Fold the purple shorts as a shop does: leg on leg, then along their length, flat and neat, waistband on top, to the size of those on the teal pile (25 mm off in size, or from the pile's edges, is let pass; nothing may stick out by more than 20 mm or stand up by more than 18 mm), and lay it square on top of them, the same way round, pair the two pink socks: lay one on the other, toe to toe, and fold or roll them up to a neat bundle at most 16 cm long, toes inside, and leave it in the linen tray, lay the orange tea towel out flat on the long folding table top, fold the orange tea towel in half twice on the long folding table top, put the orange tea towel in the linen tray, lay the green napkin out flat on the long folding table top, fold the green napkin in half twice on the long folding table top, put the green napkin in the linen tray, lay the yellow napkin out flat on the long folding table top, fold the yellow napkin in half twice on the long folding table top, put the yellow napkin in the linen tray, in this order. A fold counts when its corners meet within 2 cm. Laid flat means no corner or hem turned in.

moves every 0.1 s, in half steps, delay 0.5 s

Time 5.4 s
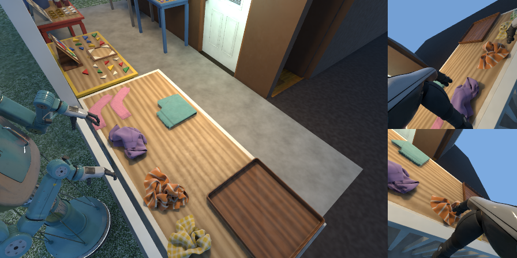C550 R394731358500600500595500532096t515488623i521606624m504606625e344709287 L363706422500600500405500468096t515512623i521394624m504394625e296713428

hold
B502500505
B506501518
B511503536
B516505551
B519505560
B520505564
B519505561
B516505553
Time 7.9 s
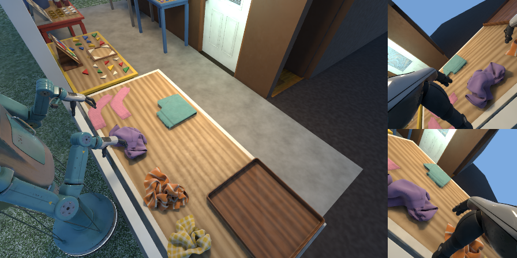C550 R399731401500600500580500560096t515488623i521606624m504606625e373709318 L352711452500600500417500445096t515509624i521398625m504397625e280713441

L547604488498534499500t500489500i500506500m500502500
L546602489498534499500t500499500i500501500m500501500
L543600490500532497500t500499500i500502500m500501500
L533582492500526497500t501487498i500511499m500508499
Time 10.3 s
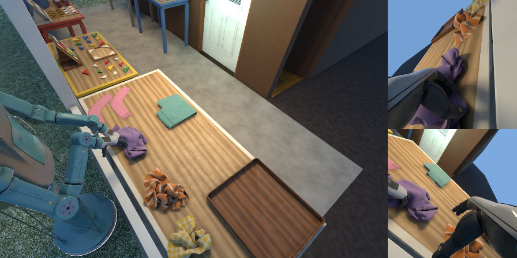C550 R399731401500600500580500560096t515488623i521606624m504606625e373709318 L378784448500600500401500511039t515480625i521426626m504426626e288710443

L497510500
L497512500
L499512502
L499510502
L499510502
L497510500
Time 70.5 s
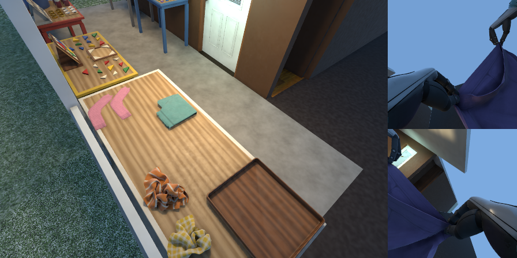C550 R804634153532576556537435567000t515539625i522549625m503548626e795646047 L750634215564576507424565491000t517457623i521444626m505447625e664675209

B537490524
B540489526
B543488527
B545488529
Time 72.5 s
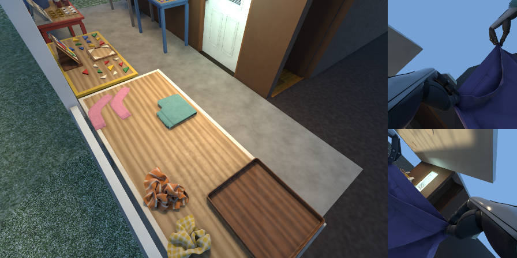C550 R848634271503576564503435576000t515539625i522549625m503548626e889646175 L771634302554576535436565458000t517457623i521444626m505447625e698675259

B573482547
B574482548
B574482548
B574482547
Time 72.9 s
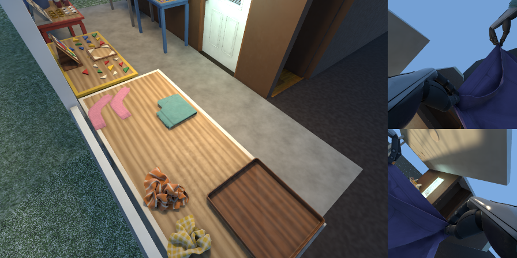C550 R849634309494576564492435576000t515539625i522549625m503548626e903646220 L769634329548576543443565449000t517457623i521444626m505447625e703675276

B573482547
B573482547
B572482547
B572482546
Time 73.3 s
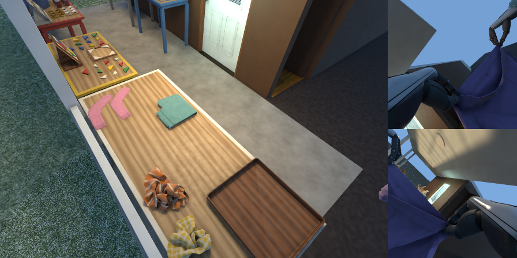C550 R846634348485576563481435574000t515539625i522549625m503548626e912646268 L763634356542576549451565442000t516457623i521444626m505447625e706675294

B571482546
B570483545
B568483544
B567483543
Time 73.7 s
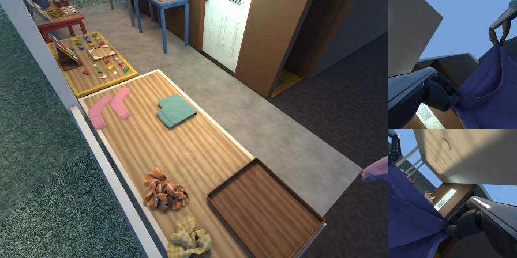C550 R836634386476576560471435571000t515539625i522549625m503548626e914646316 L754634382534576555460565435000t516457623i521444626m505447625e706675313

B566483543
B564484542
B562485540
B560485538
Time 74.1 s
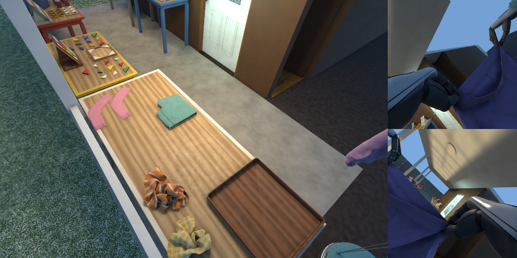C550 R823634421468576556461436566000t515539625i522549625m503548626e909646362 L741634406526576559469564430000t516457623i521444626m505447625e703675330

B558485537
B556485536
B553486535
B551487533
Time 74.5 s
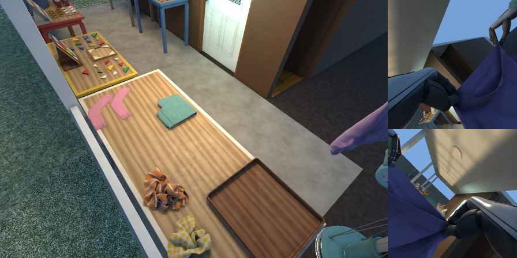C550 R805634451461576551453436560000t515539625i522549625m503548626e898646403 L727634426518576562478564427000t516457623i521444626m505447625e699675345

B548487532
B546488530
B543489528
B540489525
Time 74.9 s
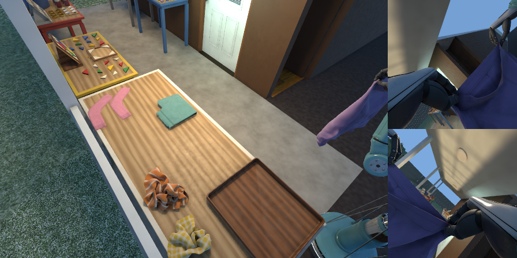C550 R787634476455576547446436555000t515539625i522549625m503548626e885646438 L712634442511576563487564425000t516457623i521444626m505447625e693675358

B537490524
B534491522
B531492520
B527492518
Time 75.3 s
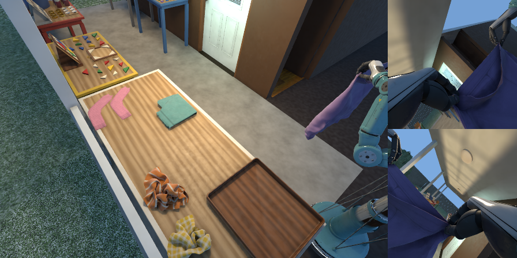C550 R770634494451576542442436549000t515539625i522549625m503548626e871646466 L698634453505576564494564424000t516457623i521444626m505447625e687675368

B524493516
B521494513
B518495511
B514496509
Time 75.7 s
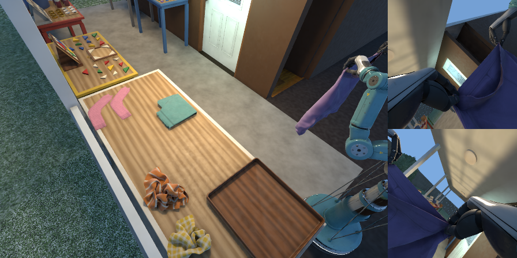C550 R756634508448576539438435545000t515539625i522549625m503548626e860646485 L687634461501576564499564424000t516457623i521445626m505447625e683675376

B510497507
B507498505
hold
B502499502
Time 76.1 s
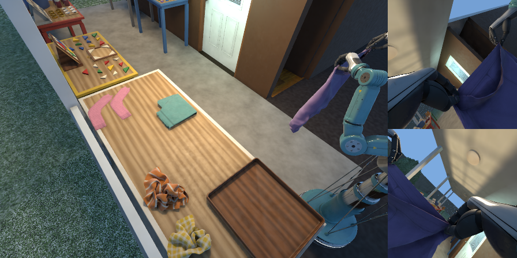C550 R746634515447576536436435542000t515539625i522549625m503548626e852646497 L680634466498576564503564424000t516457623i521445626m505447625e680675380

B504497504
B507495507
B511492511
B515489515
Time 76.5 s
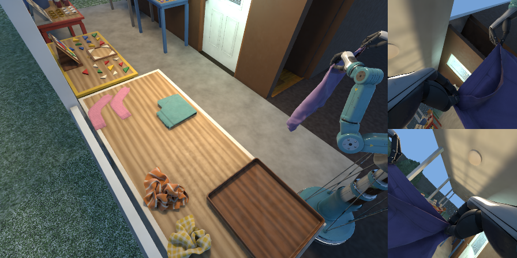C550 R742634518446576535435435541000t515539625i522549625m503548626e849646501 L677634468497576564504564424000t516457623i521445626m505447625e678675382

B518486520
B522483523
B525481527
B529479530
